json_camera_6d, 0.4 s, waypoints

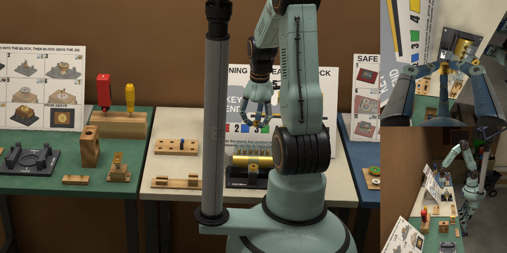R 208 -16 1928, -1 85 52, -35 49 -80, 21, tips 0 -17 146, 17 10 146, -16 10 146. Base. Camera 1163, 1 -85 -53
{"arm": {"position": [0.208, -0.016, 1.928], "rotation": [0.938, 0.187, -0.291, -0.346, 0.488, -0.801], "gripper": 0.021, "thumb": [0.000, -0.017, 0.146], "index": [0.017, 0.010, 0.146], "middle": [-0.016, 0.010, 0.146]}, "base": [0.000, 0.000, 0.000]}

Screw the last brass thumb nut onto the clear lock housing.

{"arm": {"position": [0.199, 0.024, 1.950], "rotation": [0.996, 0.052, -0.070, -0.087, 0.524, -0.847], "gripper": 0.006, "thumb": [0.001, -0.008, 0.142], "index": [0.003, 0.003, 0.139], "middle": [-0.004, 0.004, 0.140]}, "base": [0.000, 0.000, 0.000]}
